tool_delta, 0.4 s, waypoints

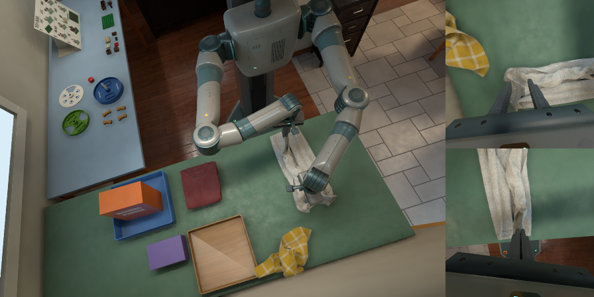R 125 1090 507, 0 100 0, -100 0 -5, 2. L 186 1130 221, 0 100 0, -30 0 95, 44. Base. Camera 1244, -15 91 38, 99 16 0

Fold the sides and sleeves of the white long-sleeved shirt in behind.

R512496480500501464498 B500500500
